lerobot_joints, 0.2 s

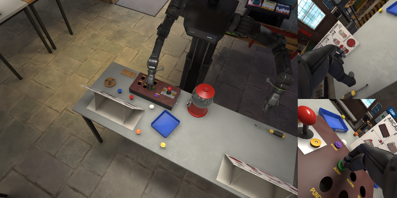R joints -20 21 -8 106 19 -44 -3, 372 -221 884, 3 1 -100, 96 26 3, 0, tips 13 37 103, 20 41 105, 6 40 105, -9 36 47, -18 35 43. L joints -52 45 50 110 74 -55 -19, 293 533 1071, 0 -1 -100, -100 0 0, 33, tips 13 -8 92, 13 -70 93, 5 -37 62, -8 -34 55, -18 -33 50. Torso joints 941. Base. Camera 1159 176 2090, -47 -25 -84, -47 88 0
{"right_j1.pos": -20.2, "right_j2.pos": 21.4, "right_j3.pos": -8.0, "right_j4.pos": 106.3, "right_j5.pos": 19.1, "right_j6.pos": -43.8, "right_j7.pos": -2.9, "right_grip.pos": 0, "right_thumb_x.pos": 12.7, "right_thumb_y.pos": 36.7, "right_thumb_z.pos": 103.5, "right_index_x.pos": 19.6, "right_index_y.pos": 40.9, "right_index_z.pos": 105.0, "right_middle_x.pos": 5.6, "right_middle_y.pos": 40.2, "right_middle_z.pos": 104.6, "right_ring_x.pos": -8.8, "right_ring_y.pos": 36.0, "right_ring_z.pos": 47.0, "right_little_x.pos": -18.1, "right_little_y.pos": 34.8, "right_little_z.pos": 42.9, "left_j1.pos": -51.7, "left_j2.pos": 45.0, "left_j3.pos": 50.4, "left_j4.pos": 110.3, "left_j5.pos": 73.8, "left_j6.pos": -54.7, "left_j7.pos": -19.3, "left_grip.pos": 41, "left_thumb_x.pos": 12.6, "left_thumb_y.pos": -8.1, "left_thumb_z.pos": 92.0, "left_index_x.pos": 12.5, "left_index_y.pos": -70.4, "left_index_z.pos": 92.5, "left_middle_x.pos": 4.7, "left_middle_y.pos": -37.0, "left_middle_z.pos": 62.1, "left_ring_x.pos": -8.2, "left_ring_y.pos": -33.7, "left_ring_z.pos": 55.3, "left_little_x.pos": -18.1, "left_little_y.pos": -32.9, "left_little_z.pos": 50.3, "t1.pos": 941.0, "forward.pos": 0.0, "left.pos": 0.0, "turn_left.pos": 0.0}

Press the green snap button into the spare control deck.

{"right_j1.pos": -20.8, "right_j2.pos": 22.2, "right_j3.pos": -7.2, "right_j4.pos": 110.1, "right_j5.pos": 19.3, "right_j6.pos": -46.9, "right_j7.pos": -2.1, "right_grip.pos": 0, "right_thumb_x.pos": 13.8, "right_thumb_y.pos": 49.6, "right_thumb_z.pos": 97.9, "right_index_x.pos": 17.7, "right_index_y.pos": 34.5, "right_index_z.pos": 102.3, "right_middle_x.pos": 4.7, "right_middle_y.pos": 34.8, "right_middle_z.pos": 101.8, "right_ring_x.pos": -9.0, "right_ring_y.pos": 36.2, "right_ring_z.pos": 46.6, "right_little_x.pos": -17.5, "right_little_y.pos": 34.0, "right_little_z.pos": 43.5, "left_j1.pos": -51.8, "left_j2.pos": 44.9, "left_j3.pos": 50.5, "left_j4.pos": 110.4, "left_j5.pos": 73.9, "left_j6.pos": -54.8, "left_j7.pos": -19.3, "left_grip.pos": 41, "left_thumb_x.pos": 12.4, "left_thumb_y.pos": -8.5, "left_thumb_z.pos": 91.8, "left_index_x.pos": 12.5, "left_index_y.pos": -69.6, "left_index_z.pos": 92.2, "left_middle_x.pos": 4.7, "left_middle_y.pos": -37.0, "left_middle_z.pos": 61.7, "left_ring_x.pos": -8.2, "left_ring_y.pos": -33.8, "left_ring_z.pos": 54.8, "left_little_x.pos": -18.0, "left_little_y.pos": -32.9, "left_little_z.pos": 50.3, "t1.pos": 940.8, "forward.pos": -0.1, "left.pos": -0.1, "turn_left.pos": 0.0}
